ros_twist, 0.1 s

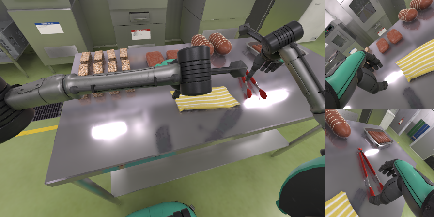R 489 -512 109, 14 -10 -99, 42 -89 15, 77, tips 15 1 124, 21 92 126, 4 92 125, -13 93 122, -27 93 108. L 448 -152 133, 23 -2 -97, -97 7 -23, 42, tips 15 -18 124, 21 -75 126, 4 -75 126, -13 -75 121, -27 -78 110. Camera 141 -23 426, 61 -20 -77, -27 -96 4

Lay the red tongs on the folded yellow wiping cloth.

right_twist: {linear: {x: 0.065, y: -0.066, z: -0.009}, angular: {x: 0.18, y: 0.16, z: -0.71}}
right_gripper: {position: 0.077}
right_thumb: {thumb_x: 0.000, thumb_y: 0.000, thumb_z: 0.000}
right_index: {index_x: 0.000, index_y: 0.000, index_z: 0.000}
right_middle: {middle_x: 0.000, middle_y: 0.000, middle_z: 0.000}
right_ring: {ring_x: 0.000, ring_y: 0.000, ring_z: 0.000}
right_little: {little_x: 0.000, little_y: 0.000, little_z: 0.000}
left_twist: {linear: {x: 0.025, y: 0.071, z: 0.042}, angular: {x: -0.02, y: 0.11, z: 0.04}}
left_gripper: {position: 0.042}
left_thumb: {thumb_x: 0.000, thumb_y: 0.000, thumb_z: 0.000}
left_index: {index_x: 0.000, index_y: 0.000, index_z: 0.000}
left_middle: {middle_x: 0.000, middle_y: 0.000, middle_z: 0.000}
left_ring: {ring_x: 0.000, ring_y: 0.000, ring_z: 0.000}
left_little: {little_x: 0.000, little_y: 0.000, little_z: 0.000}
